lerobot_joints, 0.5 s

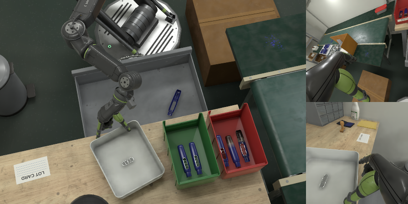R joints 88 83 -83 75 -139 93 -48, 402 -749 211, 39 -36 -85, -68 -74 0, 72, tips 16 -12 123, 16 105 124, 6 44 74, -10 40 66, -22 39 60. L joints 133 11 -66 85 94 -115 77, 360 -10 519, 0 0 -100, -100 0 0, 96, tips 15 12 123, 21 -106 124, 4 -106 125, -13 -107 122, -28 -104 102. Torso joints 255. Camera 780 -1058 1649, -20 32 -93, 85 53 0
{"right_j1.pos": 88.1, "right_j2.pos": 82.5, "right_j3.pos": -83.1, "right_j4.pos": 74.6, "right_j5.pos": -139.2, "right_j6.pos": 92.8, "right_j7.pos": -47.6, "right_grip.pos": 75, "right_thumb_x.pos": 15.5, "right_thumb_y.pos": -12.4, "right_thumb_z.pos": 123.0, "right_index_x.pos": 15.6, "right_index_y.pos": 105.3, "right_index_z.pos": 123.8, "right_middle_x.pos": 6.3, "right_middle_y.pos": 43.5, "right_middle_z.pos": 74.4, "right_ring_x.pos": -9.8, "right_ring_y.pos": 40.4, "right_ring_z.pos": 66.2, "right_little_x.pos": -21.6, "right_little_y.pos": 39.0, "right_little_z.pos": 59.9, "left_j1.pos": 132.6, "left_j2.pos": 10.8, "left_j3.pos": -66.2, "left_j4.pos": 85.3, "left_j5.pos": 94.0, "left_j6.pos": -115.2, "left_j7.pos": 76.7, "left_grip.pos": 100, "left_thumb_x.pos": 15.0, "left_thumb_y.pos": 12.0, "left_thumb_z.pos": 123.1, "left_index_x.pos": 21.1, "left_index_y.pos": -105.6, "left_index_z.pos": 124.2, "left_middle_x.pos": 4.0, "left_middle_y.pos": -106.2, "left_middle_z.pos": 125.3, "left_ring_x.pos": -12.6, "left_ring_y.pos": -106.9, "left_ring_z.pos": 121.5, "left_little_x.pos": -28.2, "left_little_y.pos": -104.4, "left_little_z.pos": 102.2, "t1.pos": 255.3}

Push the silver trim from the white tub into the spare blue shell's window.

{"right_j1.pos": 87.6, "right_j2.pos": 87.1, "right_j3.pos": -82.9, "right_j4.pos": 79.2, "right_j5.pos": -138.2, "right_j6.pos": 89.1, "right_j7.pos": -50.9, "right_grip.pos": 75, "right_thumb_x.pos": 14.0, "right_thumb_y.pos": -12.4, "right_thumb_z.pos": 123.0, "right_index_x.pos": 15.0, "right_index_y.pos": 105.3, "right_index_z.pos": 124.2, "right_middle_x.pos": 6.3, "right_middle_y.pos": 43.6, "right_middle_z.pos": 74.8, "right_ring_x.pos": -10.6, "right_ring_y.pos": 40.5, "right_ring_z.pos": 65.8, "right_little_x.pos": -21.0, "right_little_y.pos": 39.1, "right_little_z.pos": 60.3, "left_j1.pos": 132.6, "left_j2.pos": 10.8, "left_j3.pos": -66.2, "left_j4.pos": 85.3, "left_j5.pos": 93.9, "left_j6.pos": -115.2, "left_j7.pos": 76.7, "left_grip.pos": 100, "left_thumb_x.pos": 15.0, "left_thumb_y.pos": 12.0, "left_thumb_z.pos": 123.1, "left_index_x.pos": 21.1, "left_index_y.pos": -105.6, "left_index_z.pos": 124.2, "left_middle_x.pos": 4.0, "left_middle_y.pos": -106.2, "left_middle_z.pos": 125.3, "left_ring_x.pos": -12.6, "left_ring_y.pos": -106.9, "left_ring_z.pos": 121.5, "left_little_x.pos": -28.2, "left_little_y.pos": -104.4, "left_little_z.pos": 102.2, "t1.pos": 255.3}
